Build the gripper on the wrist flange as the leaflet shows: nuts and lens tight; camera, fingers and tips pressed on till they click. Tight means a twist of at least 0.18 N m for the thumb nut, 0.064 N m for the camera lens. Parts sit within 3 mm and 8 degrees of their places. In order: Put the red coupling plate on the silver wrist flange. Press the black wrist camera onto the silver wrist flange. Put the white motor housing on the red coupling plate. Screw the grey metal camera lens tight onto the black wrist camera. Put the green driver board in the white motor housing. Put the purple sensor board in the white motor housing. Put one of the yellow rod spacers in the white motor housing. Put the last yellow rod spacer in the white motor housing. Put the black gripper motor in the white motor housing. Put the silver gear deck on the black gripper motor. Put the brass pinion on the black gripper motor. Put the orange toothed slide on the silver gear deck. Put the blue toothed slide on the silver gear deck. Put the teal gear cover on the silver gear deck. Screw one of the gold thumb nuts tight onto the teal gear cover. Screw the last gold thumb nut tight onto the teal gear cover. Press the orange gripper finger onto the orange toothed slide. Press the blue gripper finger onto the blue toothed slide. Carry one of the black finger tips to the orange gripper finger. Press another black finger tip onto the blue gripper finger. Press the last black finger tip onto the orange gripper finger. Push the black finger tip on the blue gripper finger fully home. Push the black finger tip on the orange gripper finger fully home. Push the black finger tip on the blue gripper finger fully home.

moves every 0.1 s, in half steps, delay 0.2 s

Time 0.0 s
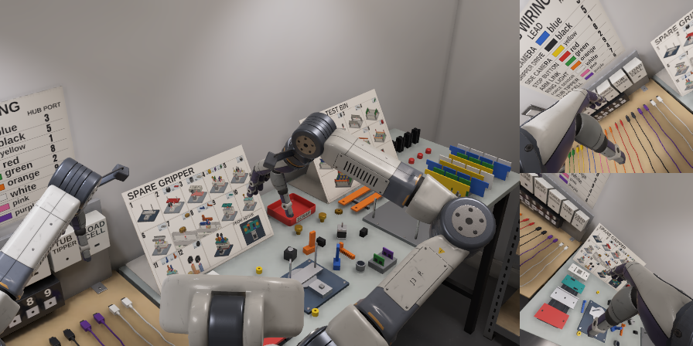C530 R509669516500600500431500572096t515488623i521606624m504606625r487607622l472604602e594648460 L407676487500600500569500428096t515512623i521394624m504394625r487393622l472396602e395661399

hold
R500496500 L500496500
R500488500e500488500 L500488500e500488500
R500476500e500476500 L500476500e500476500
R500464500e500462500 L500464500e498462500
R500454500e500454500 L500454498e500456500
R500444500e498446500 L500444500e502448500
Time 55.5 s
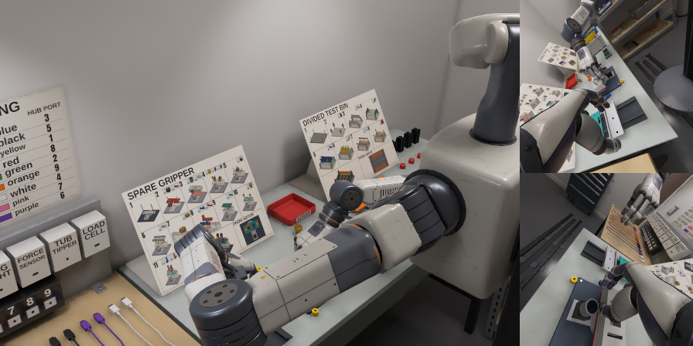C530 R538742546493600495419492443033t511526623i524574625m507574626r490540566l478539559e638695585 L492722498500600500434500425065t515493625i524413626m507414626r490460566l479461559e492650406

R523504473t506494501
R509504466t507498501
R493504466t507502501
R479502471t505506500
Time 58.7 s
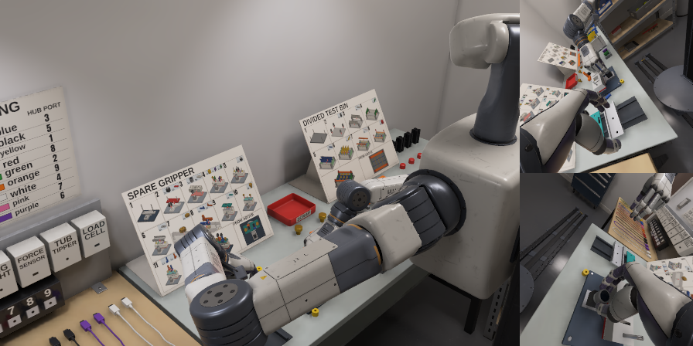C530 R545744546500600499418500442023t515526625i524563626m507563626r490540566l478539559e641694586 L492722497500600500434500425065t515493625i524413626m507414626r490460566l479461559e492650406

R500500500502504500500i499495499m500493498r500500497
R500500500502524500500r500500497l500500498
R500500500500548500500r500500497l500500498
R500500500500564500500
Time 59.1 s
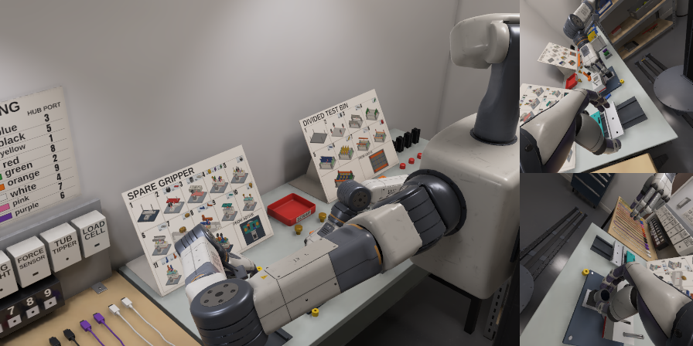C530 R545744547500600500417500444021t515527624i524564625m506563626r490540562l479540556e642694586 L492722498500600500434500425065t515493625i524413626m507414626r490460566l479461559e492650406

R500500500500570500500m500493497r500500497l500501498
R498500500500572500500
R498500502500570500500m500492497r500501497l500501498
R500498502502548500500t504514497i499494499m499491497l500501498
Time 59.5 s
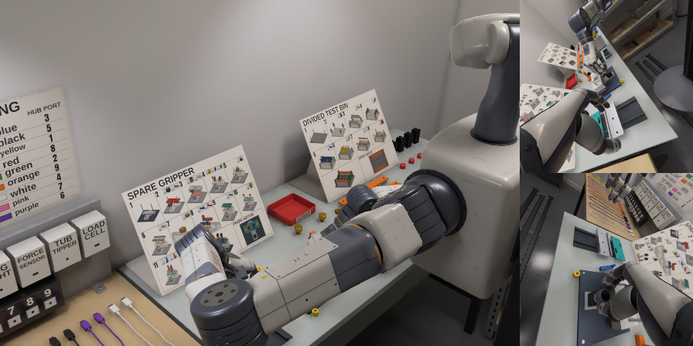C530 R545744547500600500402500481021t513528624i524563625m507564626r490540559l479541554e646700580 L492722497500600500434500425065t515493625i524413626m507414626r490460566l479461559e492650406

R500498500502524500500t506515496i499493498m499491497
Rt507516496m499491496r499501499
Rl500500499
Rt507516496r499502499
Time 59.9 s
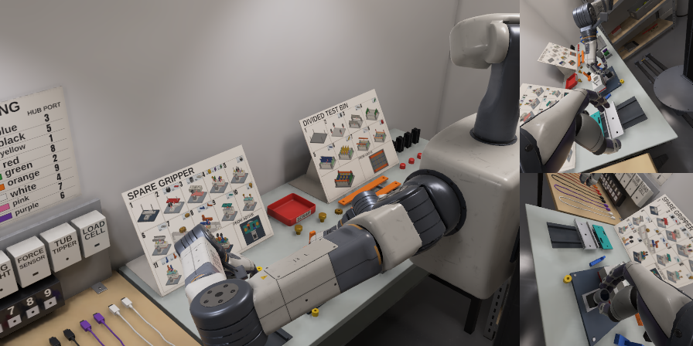C530 R545744547500600500400500509020t512528624i524563626m506563626r490541557l478542552e647706571 L492722497500600500434500425065t515493625i524413626m507414626r490460566l479461559e492650406

hold
hold
R498498496
Rt508516496i498492498m500492497
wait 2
R498498496500520500500
R498498496500542500500t509517496i498492497
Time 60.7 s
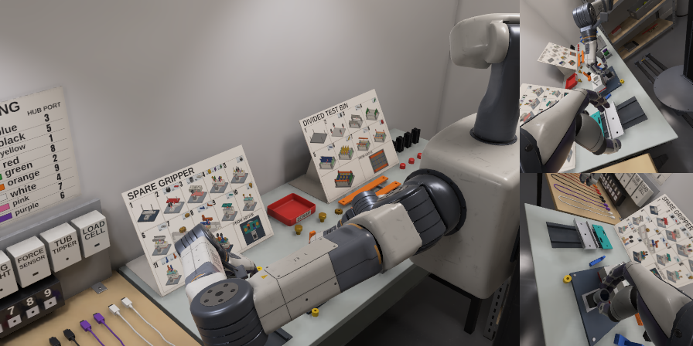C530 R545744547500600500400500509020t512528624i524563626m506562626r490543556l478542551e647706571 L492722498500600500434500425065t515493625i524413626m507414626r490460566l479461559e492650406

R500498496500558500500
R500498496500556500500
R500498494500540500500t511517495
hold
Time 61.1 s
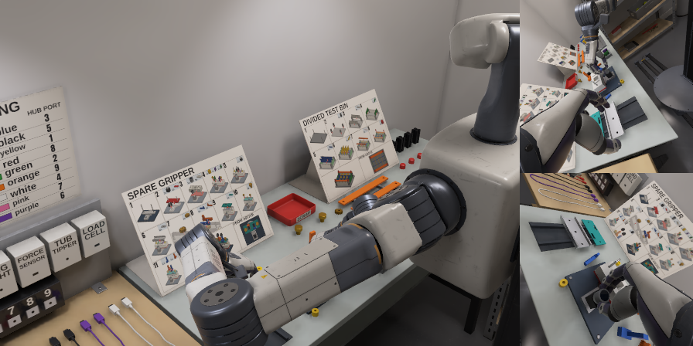C530 R545744547500600500404500529020t512527624i524563625m506562626r490543556l478542551e646710565 L492722498500600500434500425065t515493625i524413626m507414626r490460566l479461559e492650406

hold
hold
R498500496500526500500
R498500498500552500500
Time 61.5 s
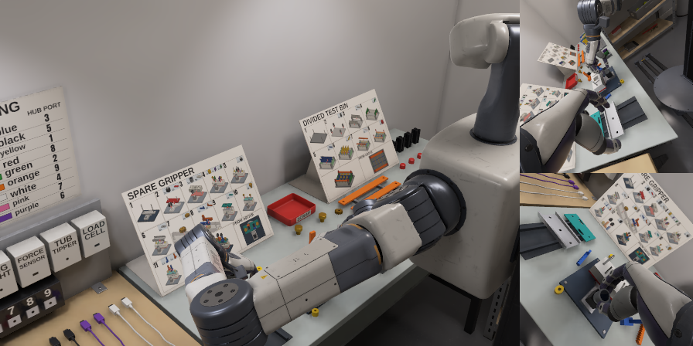C530 R545744547500600500411500545021t514527624i523563625m506563626r490543556l478542551e645713559 L492722498500600500434500425065t515493625i524413626m507414626r490460566l479461559e492650406

R498500498500570500500t504516495e468524427
R500500500500570500500t500515496m499490496
R504500500502548500500t497513496i499494498
hold
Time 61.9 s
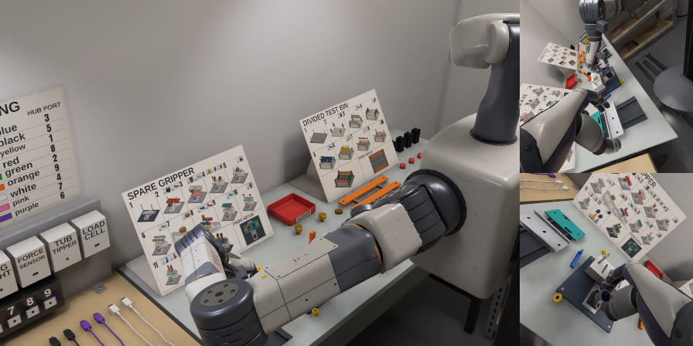C530 R544744546500600500425500566018t522530624i523561625m506564626r490543556l478542551e642716551 L492722497500600500434500425065t515493625i524413626m507414626r490460566l479461559e492650406

Rt496511497i500496499m500488495
hold
Rt495511497
Rt497506499i499498500m500494498
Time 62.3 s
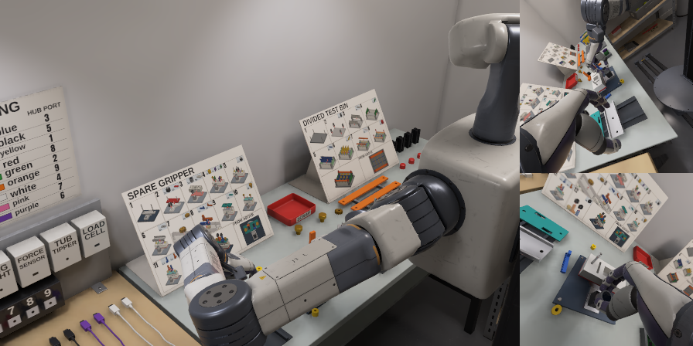C530 R544743546499600500440499580016t521531624i523560624m506564626r490543556l478542551e638717545 L492722497500600500434500425065t515493625i524413626m507414626r490460566l479461559e492650406

Rt500501500i499500500m499500500
Rt500498500i500502500m499502500
Rt500496500i500504500m499504500
Rt498489500i500511500m500510499r500499502l500499501
R502502502t495488500i500512500r501497503l501497503
Rt495493500i500510500m501505499r500498506l500499504
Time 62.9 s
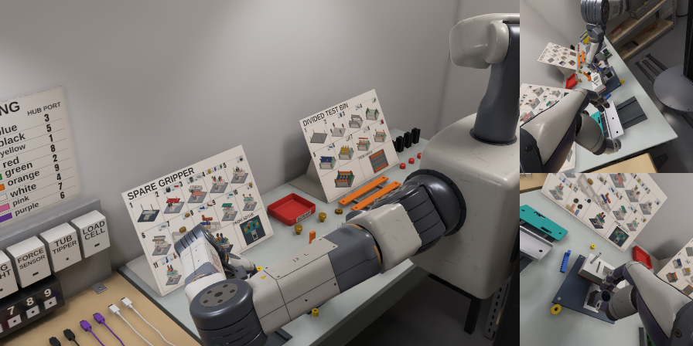C530 R545743546500600500441499581022t522528624i524563625m506567627r490543556l478542551e638717545 L492722497500600500434500425065t515493625i524413626m507414626r490460566l479461559e492650406

Rt496498500i500504500r500499504l501499503
Rr500500503l501500506
Rt499501500i500499500r500500502
Rr500500502
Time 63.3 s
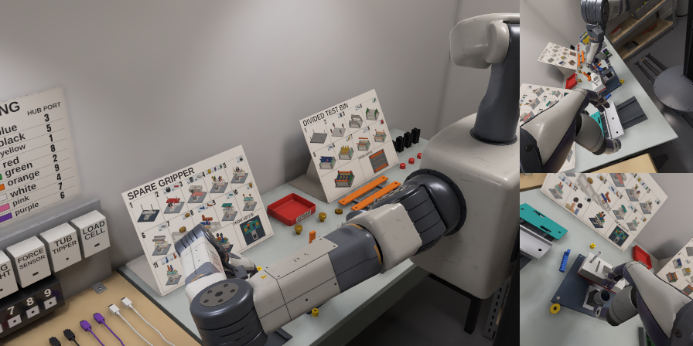C530 R545744547500600500441500580042t517519624i523575625m506575626r490540561l478540554e639717545 L492722498500600500434500425065t515493625i524413626m507414626r490460566l479461559e492650406

R500498500t499500500r500500502
R500488500r500500502
R500472500r500500502
R500460500r500500502
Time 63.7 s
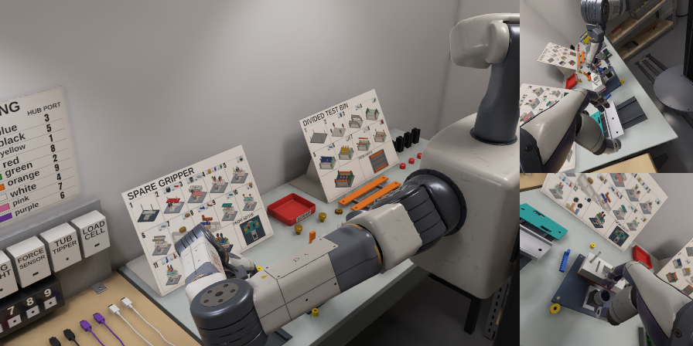C530 R545744547500600500441500580040t516519624i523574625m507575625r490540564l479539559e639717545 L492722498500600500434500425065t515493625i524413626m507414626r490460566l479461559e492650406

R500454500
R500462500
R498478500
hold
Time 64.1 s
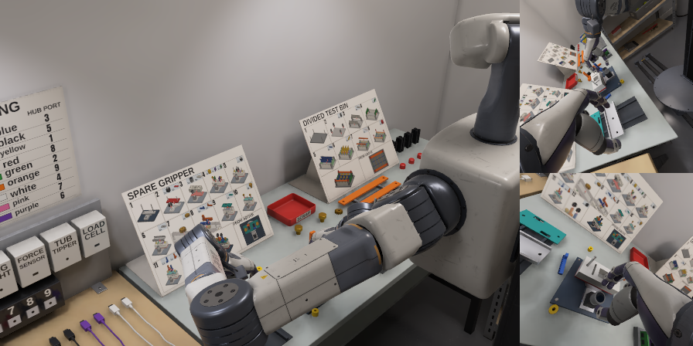C530 R545737547500600500440500580040t515519624i523574625m507575625r490540566l479539559e637717545 L492722498500600500434500425065t515493625i524413626m507414626r490460566l479461559e492650406

R500500500
hold
hold
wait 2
R500500502
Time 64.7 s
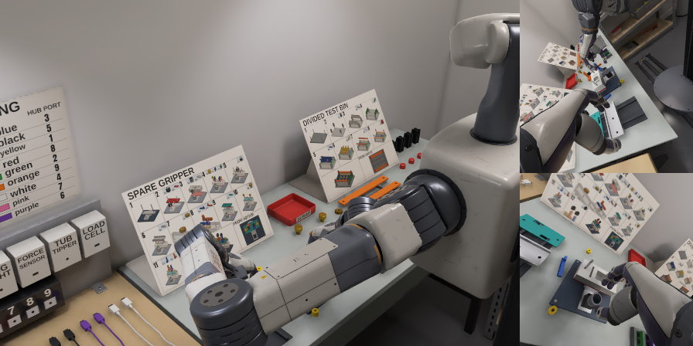C530 R545734547500600500440500580040t515519624i523574625m507575625r490540566l479539559e635717545 L492722498500600500434500425065t515493625i524413626m507414626r490460566l479461559e492650406

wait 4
Rt500497501i500505501m499495498
Rt499487502i497515502m498483487
Rt500477501i496522501m499470467
Rt500474498i493522498m500475458
Rt500481497i494517497m501487464
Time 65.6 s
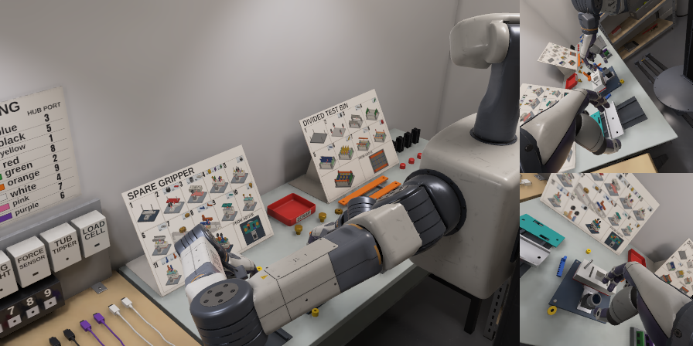C530 R545734547500600500440500580047t515512626i522584627m505563618r490540566l479539559e636717545 L492722498500600500434500425065t515493625i524413626m507414626r490460566l479461559e492650406

Rt500490497m501498484
Rm501499494
Rm500500497
Rm500500497
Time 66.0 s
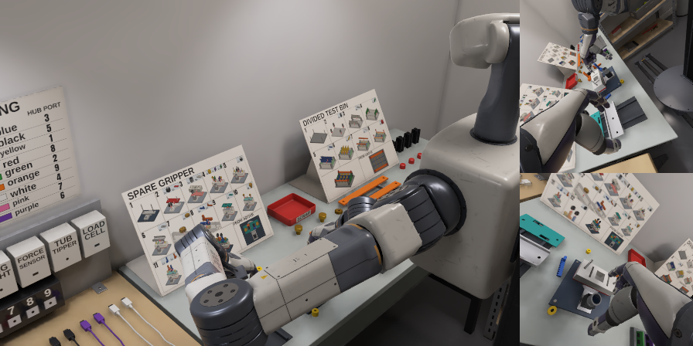C530 R545734547500600500440500580071t515489623i515605624m506544578r490540566l479539559e636717545 L492722498500600500434500425065t515493625i524413626m507414626r490460566l479461559e492650406

hold
R510498504t500516502i500485502
R527494517500498500500t500518502i500483502e525498519
R555494536500496500500t500516501i500485501e557496534
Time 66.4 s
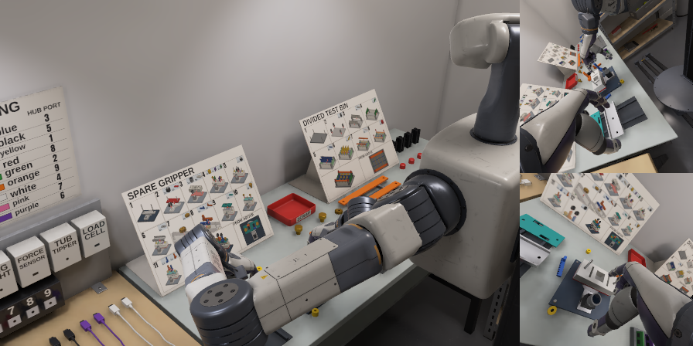C530 R545734547500600500440500580071t515488623i515605624m506544575r490540566l479539559e636717545 L492722498500600500434500425065t515493625i524413626m507414626r490460566l479461559e492650406

R584504557500494500500t500511500i500490500e594490549
R608516572500492500500t500505500i500490500e630478554
R622530578500490498500t500507500i500497500
R622538578500490498500i500496500
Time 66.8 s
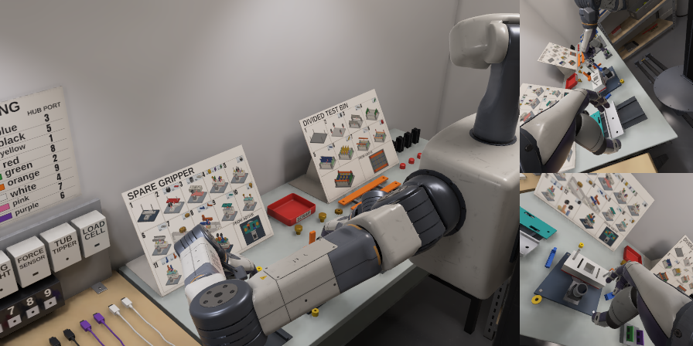C530 R556734554500600501438499579041t515508624i515585626m506544575r490540566l479539559e645716550 L492722497500600500434500425065t515493625i524413626m507414626r490460566l479461559e492651406

R620542578500490500500
R606538569500490500500t500499500i500499500
R582528555500492500500t500505499i500494499m500500499r500500499e603428539
R553518534t500501500i500497500r500501500
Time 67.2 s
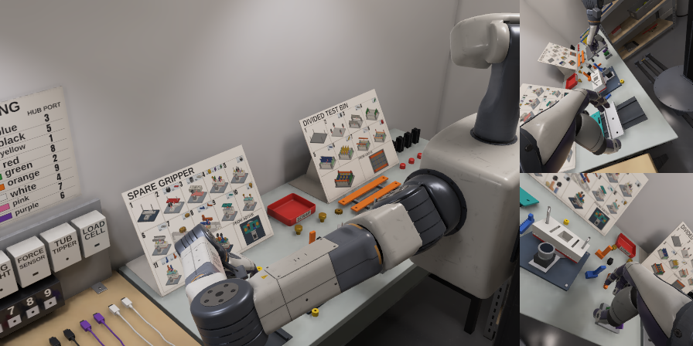C530 R579741569500600501433500574034t515513625i515580626m506544575r490540566l479539559e674707560 L492722498500600500434500425065t515493625i524413626m507414626r490460566l479461559e492650406

R525512517t500507499i500492499m500500498r500500499l500500499
R508508506t500499500i500502500m500500501r500500501l500499500
Rm500500501
Rl500500501
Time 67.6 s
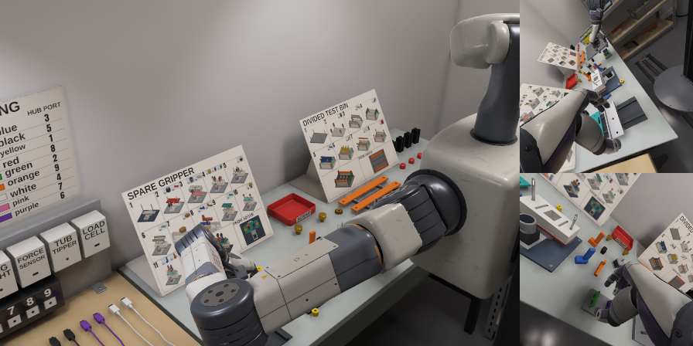C530 R589745575500600500431500572027t515517624i515574625m506544573r490540565l479539559e689697565 L492722498500600500434500425065t515493625i524413626m507414626r490460566l479461559e492651406

hold
hold
hold
R500510498
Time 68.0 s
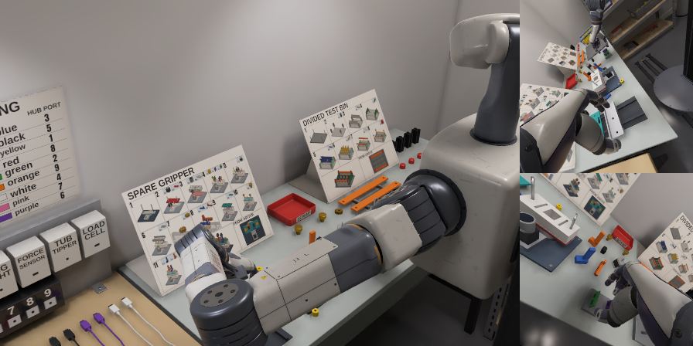C530 R589745575500600501431500573031t515515624i515578625m506543574r490540566l479539560e689697565 L492722498500600500434500425065t515493625i524413626m507414626r490460566l479461559e492651406

R500522498
R500532500
R500532500
R500524500
R500514500
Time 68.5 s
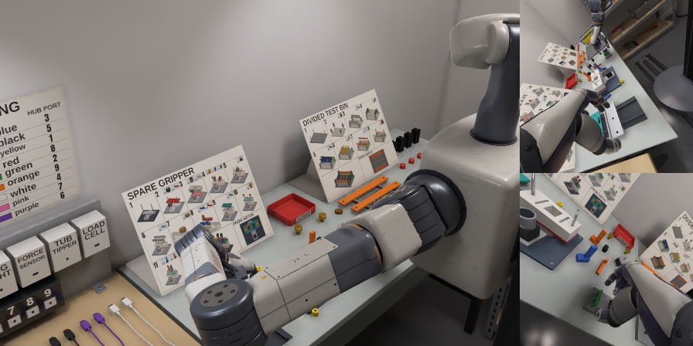C530 R589748575501600501431500573032t515515624i515579625m506544574r490540567l479539560e689697564 L492722497500600500434500425065t515493625i524413626m507414626r490460566l479461559e492651406

hold
R500502500
hold
hold
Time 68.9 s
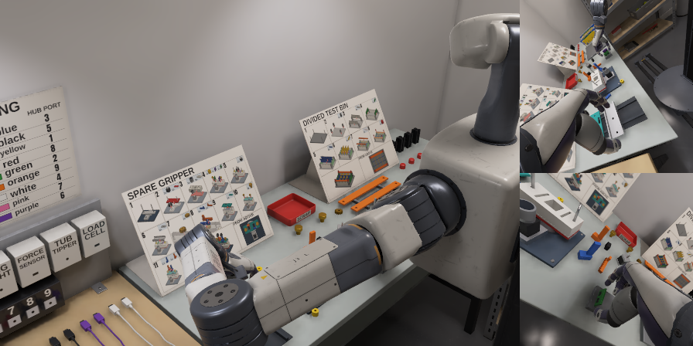C530 R589752575500600501431500573032t515515624i515579625m506544574r490540567l479539560e689698563 L492722498500600500434500425065t515493625i524413626m507414626r490460566l479461559e492651406

Rt501506500i500495500
hold
Rt500505500
Rt500504500i500495500
hold
Rt500503500i500496500
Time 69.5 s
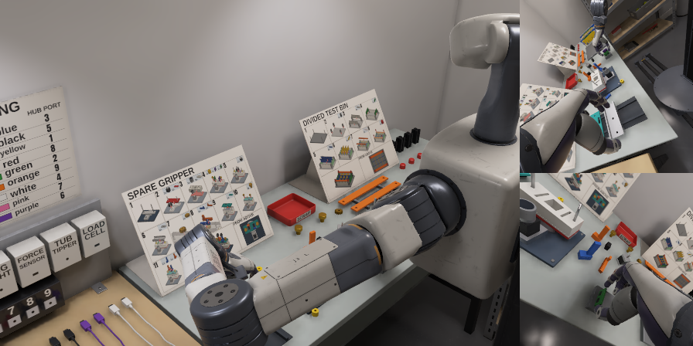C530 R589752575500600501431500573024t515520624i515574625m506543574r490540567l479539560e689698563 L492722498500600500434500425065t515493625i524413626m507414626r490460566l479461559e492651406

Rt500503500i500495500
Rt499500500i500499500
Rt500506499i500493499m500500499r500500498l500500499
Rt501513497i501487497m500500497r500500497l501500497
Rt502517496i502484495
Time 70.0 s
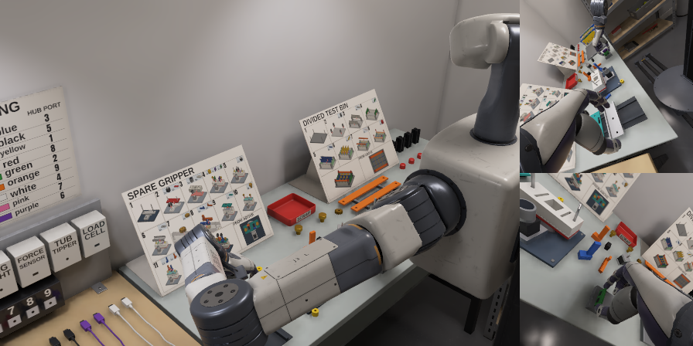C530 R589752575500600501431500573020t515522624i515570626m506543574r490540567l479539560e689698563 L492722498500600500434500425065t515493625i524413626m507414626r490460566l479461559e492651406

Rm500500497r500500497
R500496500t501518496i502483495m500500497r500500497l501500497
R500486500m500500497
R500476500i502484496m500500497r500500497
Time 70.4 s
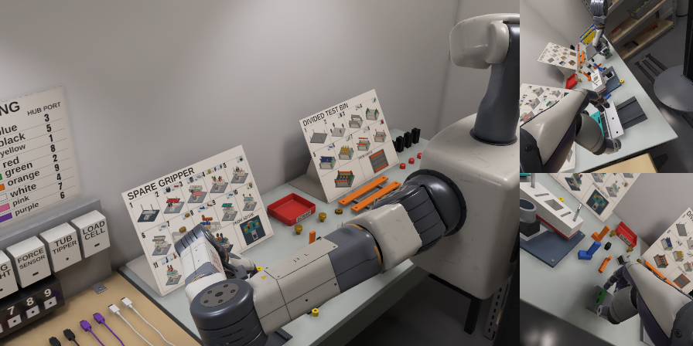C530 R589752575500600501431500573018t515523624i515569625m506544571r490540563l479539557e689698563 L492722498500600500434500425065t515493625i524413626m507414626r490460566l479461559e492651406

R500468500m500500497r500500497l500500498
R486462496
R464458489i502483496m500500497r500501497l500500498
R433456478
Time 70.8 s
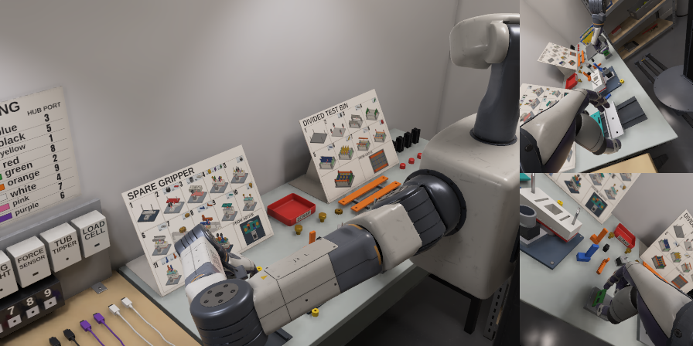C530 R589748575500600501431500573018t515524624i515569625m506544567r490540560l479539554e689697563 L492722498500600500434500425065t515493625i524413626m507414626r490460566l479461559e492651406

R409452469e394554497
R391448460m500501498r499501499l500501499e370554494
R385446460e358548491
R385448460
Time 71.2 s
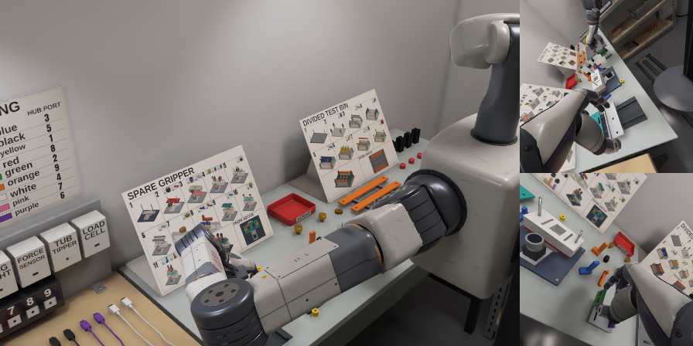C530 R578740571500600500431500573018t515524624i515569625m506544565r491541557l479539552e677704563 L492722498500600500434500425065t515493625i524413626m507414626r490460566l479461559e492651406

R385448460r500501499l500501499
R387462460
R387486458
R391512460e397498475
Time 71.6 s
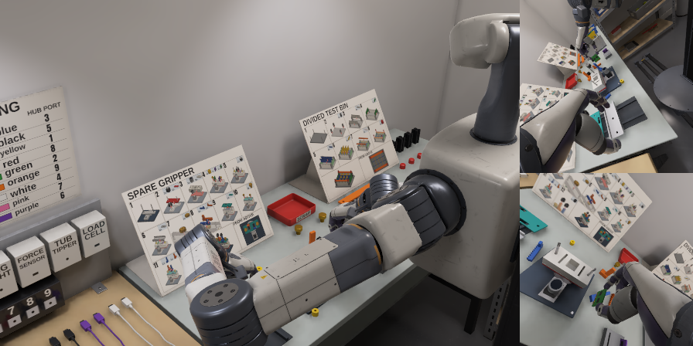C530 R557730564500600501431500573018t515524624i514569625m506545563r490542557l478541552e650712561 L492722498500600500434500425065t515493625i524413626m507414626r490460566l479461559e492650406

R399530463
R417534471
R443530480
R466520489
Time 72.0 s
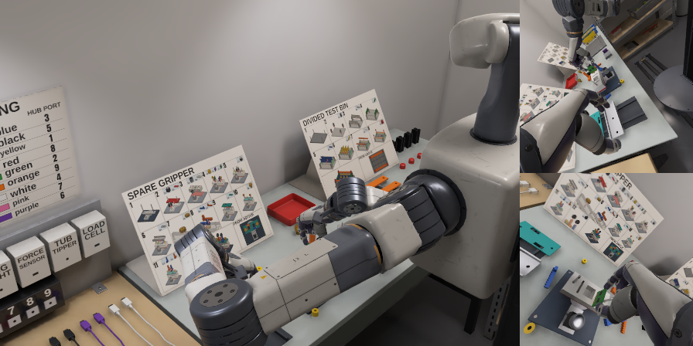C530 R536730557501600501431500573018t515524624i514569625m506545563r490542556l478541551e628712556 L492722497500600500434500425065t515493625i524413626m507414626r490460566l479461559e492650406

R486512496
R498508500
hold
hold
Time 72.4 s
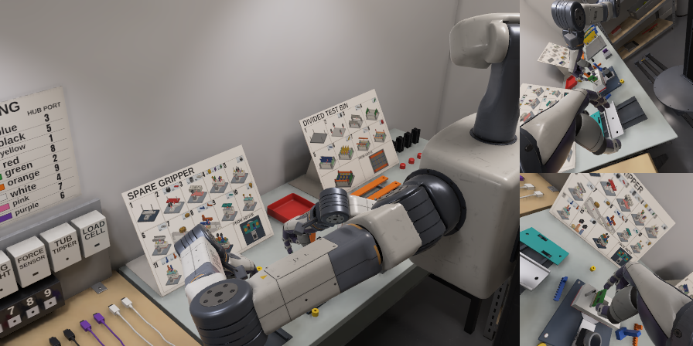C530 R527734554501600501431500573018t515524624i514569625m506545563r490542556l478541551e622711553 L492722497500600500434500425065t515493625i524413626m507414626r490460566l479461559e492650406

hold
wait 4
R500504500498498502500
R500506500498498504500
R500510500
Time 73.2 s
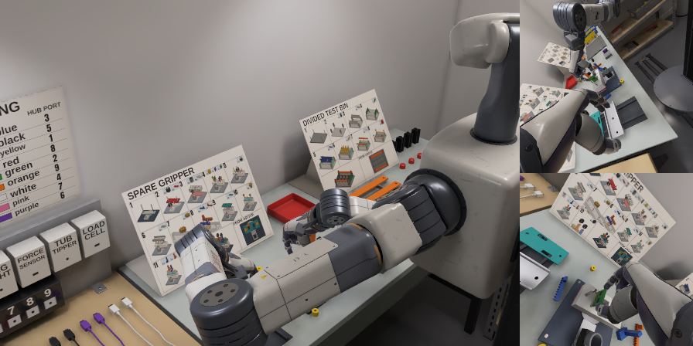C530 R528735554500600500431500573018t515524624i514569625m506545563r490542556l478541551e623712553 L492722498500600500434500425065t515493625i524413626m507414626r490460566l479461559e492650406

R500508500
R500510500
R500508500
R500506500
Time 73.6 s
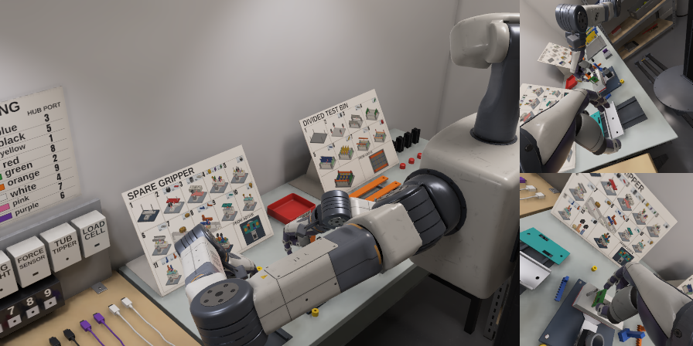C530 R528737554499600500431499572018t515524624i514569625m506545563r490542556l478541551e624712553 L492722498500600500434500425065t515493625i524413626m507414626r490460566l479461559e492650406

hold
hold
hold
R500508500
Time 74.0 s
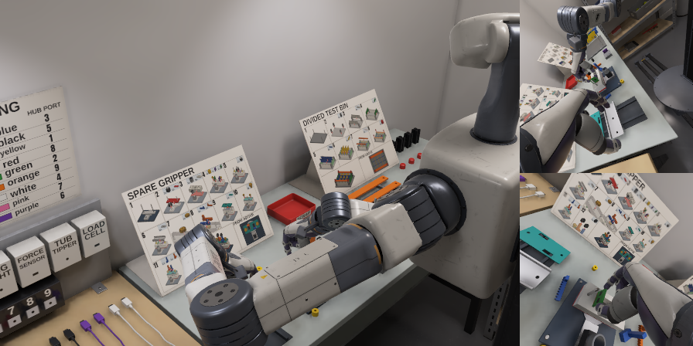C530 R528738554499600500431499572018t515524624i514569625m506545563r490542556l478541551e624712553 L492722498500600500434500425065t515493625i524413626m507414626r490460566l479461559e492650406

R500514500
R500518500
R500518498
R500518498
R500518500
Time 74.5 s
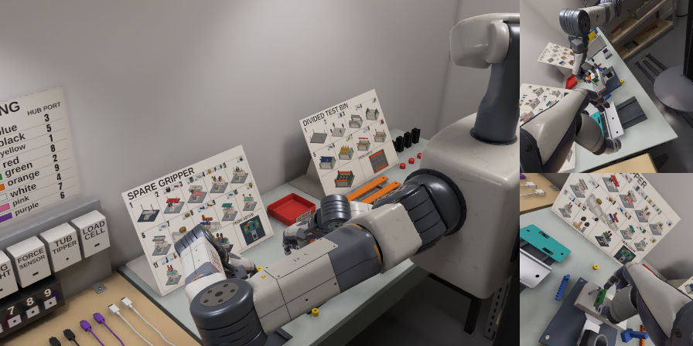C530 R528740554499600500431499572018t515524624i514569625m506545563r490542556l478541551e625712552 L492722498500600500434500425065t515493625i524413626m507414626r490460566l479461559e492650406

R500514502
R500512500
hold
hold
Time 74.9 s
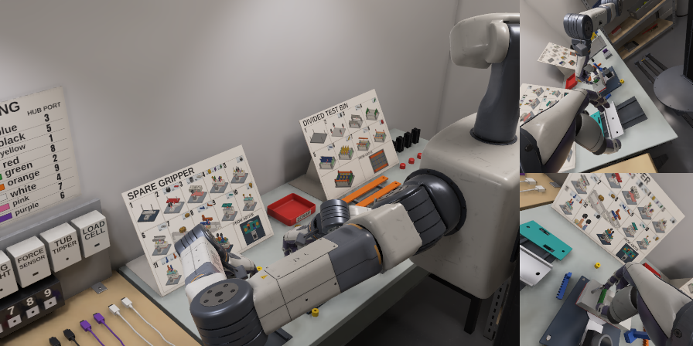C530 R528743554499600500431500572018t515524624i514569625m506545563r490542556l478541551e626713552 L492722498500600500434500425065t515493625i524413626m507414626r490460566l479461559e492650406

hold
Rt500513497i502487497r500501500
R500498500t500504499i501495499
Rt500499500i500501500r500499500
R500494500t500497500i500503500r500499500
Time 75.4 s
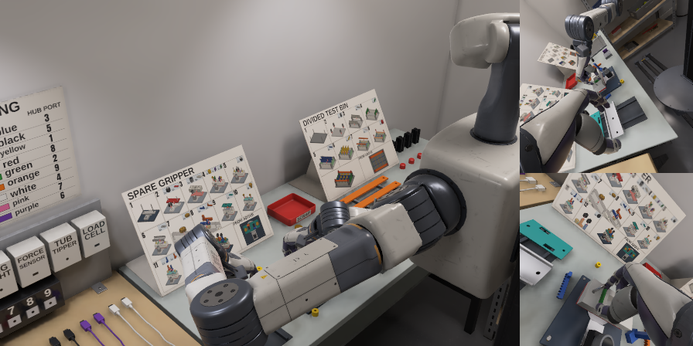C530 R528744554499600500431499572018t515524624i514569625m506545563r490542556l478541551e626713552 L492722498500600500434500425065t515493625i524413626m507414626r490460566l479461559e492650406

R500478500t500495500i500505500
R502462502t500491500i500510500m500499505r500499504l500500503
R516448509t500493500i500507500m500500506l500499503e501494518
R537448517t500496500m500500506r500499508l501498506
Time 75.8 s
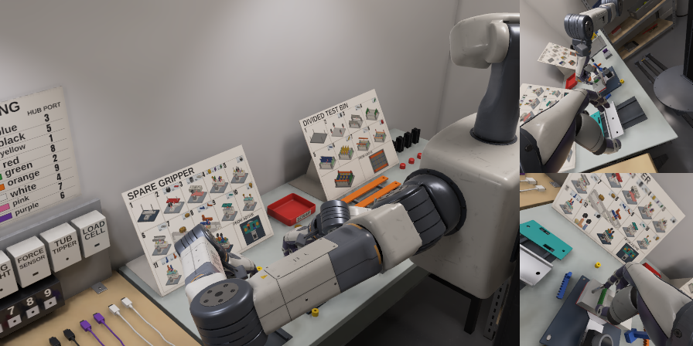C530 R528742554499600500431499572023t514521624i515572625m506545563r490542556l478541551e626713552 L492722498500600500434500425065t515493625i524413626m507414626r490460566l479461559e492650406

R573452532m500500506l500499504
R605462543500500498500m500499505l500500503
R622482550r500500502l500500502
R628502552m500500502l501499502e629490538
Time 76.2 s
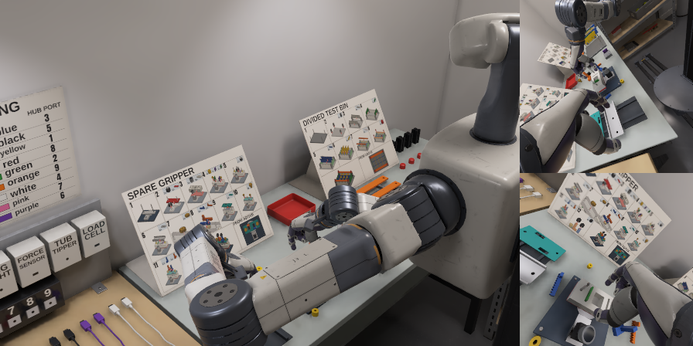C530 R534733557498600500431499572033t514514624i514579625m506544570r490540564l479539556e630712556 L492722497500600500434500425065t515493625i524413626m507414626r490460566l479461559e492650406

R628524554502502496500r500500501l500500502e643480535
R628534554l500500501e649468529
R626542552l500500501e651454523
R626544552
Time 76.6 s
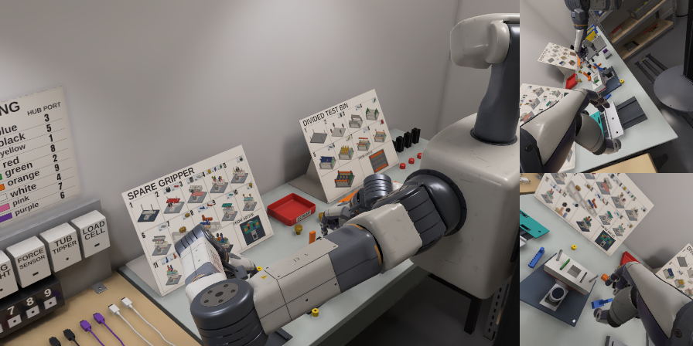C530 R558732566499600500431499572033t514514624i514579625m506543574r490540566l479539559e653711562 L492722497500600500434500425065t515493625i524413626m507414626r490460566l479461559e492650406

R624542552500500498500
R618540550
R597532541
R567522530
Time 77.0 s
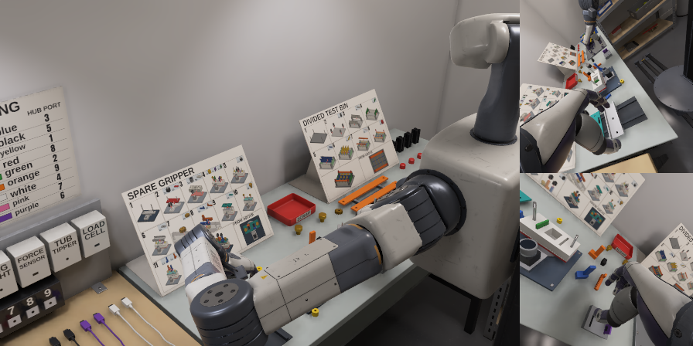C530 R582740576500600501431500572033t514514624i514579625m506544574r490540566l478539560e681700566 L492722498500600500434500425065t515493625i524413626m507414626r490460566l479461559e492650406

R536514515
R514510504500502498500
hold
hold
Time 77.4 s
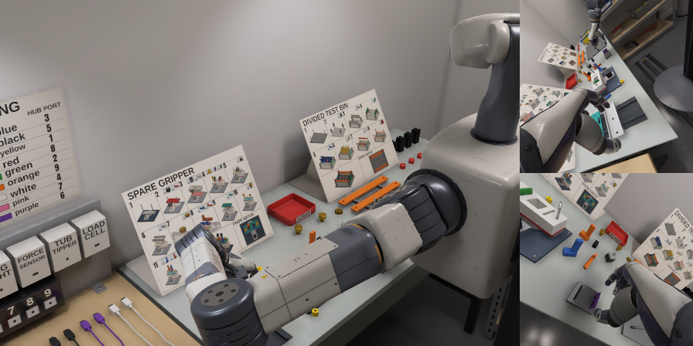C530 R596745582501600501431500572033t514514624i514579625m506544574r490540566l478539560e696688568 L492722498500600500434500425065t515493625i524413626m507414626r490460566l479461559e492650406

hold
hold
hold
R500510500500500502500
R500522502
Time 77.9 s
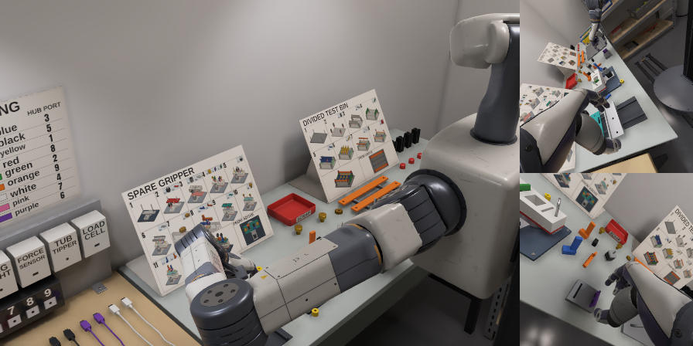C530 R597745582501600501432500573033t514514624i514579625m506544574r490540566l478539560e696689568 L492722498500600500434500425065t515493625i524413626m507414626r490460566l479461559e492650406

R500530502498498502500
R500530502
R500524500
R500516500
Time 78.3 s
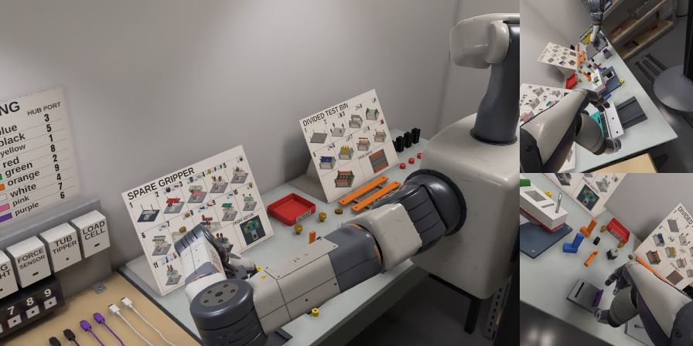C530 R596749582500600500431500572033t514514624i514579625m506544574r490540566l478539560e696689567 L492722497500600500434500425065t515493625i524413626m507414626r490460566l479461559e492650406

hold
hold
hold
Rt501505500i501495500
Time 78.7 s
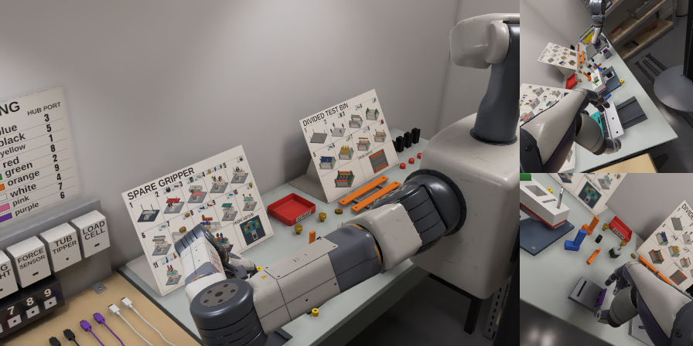C530 R596752582500600500431500572033t514514624i514579625m506544574r490540566l478539560e696690566 L492722497500600500434500425065t515493625i524413626m507414626r490460566l479461559e492650406

hold
Ri500495500
Rt500504500i500495500
Rt500504500i500495500
Ri500495500
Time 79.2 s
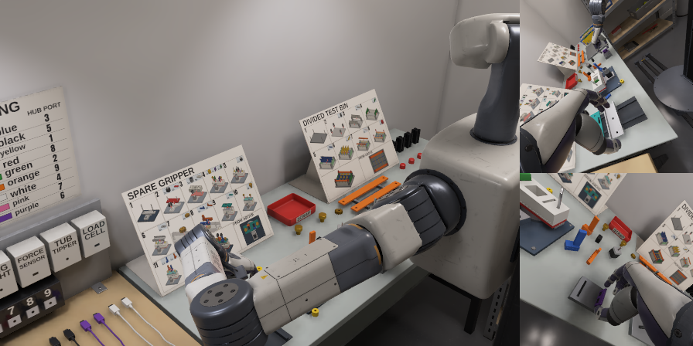C530 R596752582500600500431500572026t515518624i515574625m506544574r490540566l478539560e696690566 L492722498500600500434500425065t515493625i524413626m507414626r490460566l479461559e492650406

Rt500504500i500495500
Rt500501500i500499500
Rt500505499i500494498m500500499l500500499
Rt501512498i502488497m500500497r500500497l501500497
Rt501517496i502483495
